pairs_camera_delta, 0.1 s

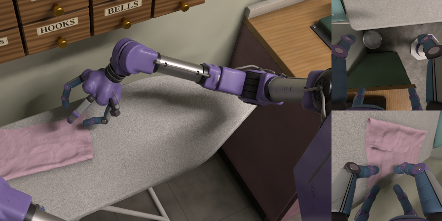R -271 7 1440, -65 59 48, -72 -68 -13, 60, tips 0 -40 179, 40 0 179, 0 40 179, -40 0 179. L -335 316 1030, -9 58 81, 39 -73 56, 195, tips 0 110 179, 110 0 179, 0 -110 179, -110 0 179. Camera 2136, 9 -58 -81

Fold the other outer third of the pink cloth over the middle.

R: position x=-7 y=-7 z=+17 rotation rx=+0.1 ry=+0.0 rz=+0.3 thumb thumb_x=+0 thumb_y=+0 thumb_z=+0 index index_x=+0 index_y=+0 index_z=+0 middle middle_x=+0 middle_y=+0 middle_z=+1 ring ring_x=-1 ring_y=+0 ring_z=+0
